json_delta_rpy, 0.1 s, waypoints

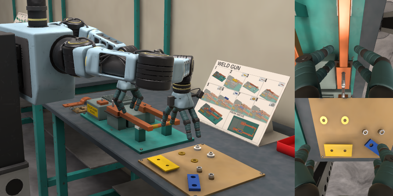R 387 -341 128, 0 0 -100, -10 -99 0, 112, tips 19 -73 127, 19 73 127, -19 73 127, -19 -73 127. L 423 7 112, 0 0 -100, -99 10 0, 39, tips 19 28 131, 19 -27 131, -19 -28 131, -19 28 131. Base. Camera -524 -1290 611, 60 75 -27, 78 -63 1

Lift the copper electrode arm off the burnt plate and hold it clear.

{"right": {"position": {"x": -0.1, "y": -0.2, "z": 0.0}, "rotation": {"roll": 0.0, "pitch": 0.0, "yaw": -0.1}, "thumb": {"thumb_x": 0.0, "thumb_y": 0.8, "thumb_z": 0.4}, "index": {"index_x": 0.0, "index_y": 0.2, "index_z": 0.2}, "middle": {"middle_x": 0.0, "middle_y": -0.3, "middle_z": -0.4}, "ring": {"ring_x": 0.0, "ring_y": 0.4, "ring_z": 0.0}}, "left": {"position": {"x": 0.0, "y": 0.0, "z": -0.1}, "thumb": {"thumb_x": 0.0, "thumb_y": 0.2, "thumb_z": 0.0}, "index": {"index_x": 0.0, "index_y": -0.3, "index_z": 0.1}, "middle": {"middle_x": 0.0, "middle_y": -0.3, "middle_z": 0.1}, "ring": {"ring_x": 0.0, "ring_y": 0.2, "ring_z": 0.0}}, "base": {"forward": 0.5, "left": 0.0, "turn_left": 0.0}}
